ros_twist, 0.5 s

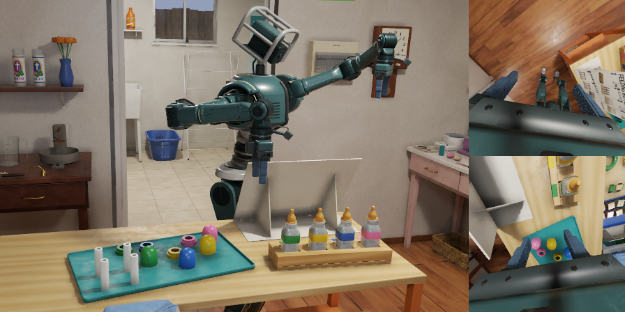R 297 -534 252, 1 0 -100, 67 -74 0, 65. L 494 176 458, 0 0 -100, 0 -100 0, 110. Base. Camera 916 -1865 689, -46 86 -25, 88 48 3

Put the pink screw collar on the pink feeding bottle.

right_twist: {linear: {x: -0.244, y: -0.093, z: -0.035}, angular: {x: -0.01, y: 0.00, z: 1.30}}
right_gripper: {position: 0.065}
left_twist: {linear: {x: 0.000, y: 0.000, z: 0.000}, angular: {x: 0.00, y: 0.00, z: 0.00}}
left_gripper: {position: 0.110}
cmd_vel: {linear: {x: 0.000, y: 0.000}, angular: {z: 0.000}}
